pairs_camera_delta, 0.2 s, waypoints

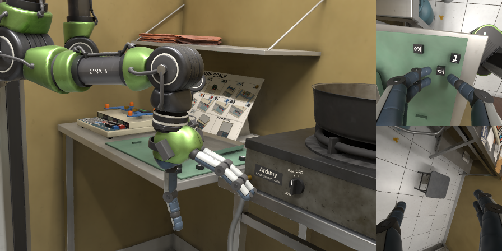R 36 134 670, 49 87 -7, 76 -46 -47, 126, tips 0 -75 146, 12 74 147, -12 74 147. L -32 92 1292, 5 96 29, -77 22 -60, 30, tips 0 24 145, 12 -23 147, -12 -23 146. Base. Camera 423, 5 -98 -21

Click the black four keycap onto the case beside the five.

R: position x=+0 y=+0 z=+0 rotation rx=+0.0 ry=+0.0 rz=-0.1 thumb thumb_x=+0 thumb_y=+0 thumb_z=+0 index index_x=+0 index_y=+0 index_z=+0 middle middle_x=+0 middle_y=+0 middle_z=+0 | L: position x=-1 y=+8 z=+2 rotation rx=-0.7 ry=-0.2 rz=+0.8 thumb thumb_x=+0 thumb_y=+0 thumb_z=+0 index index_x=+0 index_y=+0 index_z=+0 middle middle_x=+0 middle_y=+0 middle_z=+0 | base forward=+0 left=+0 turn_left=+0.0
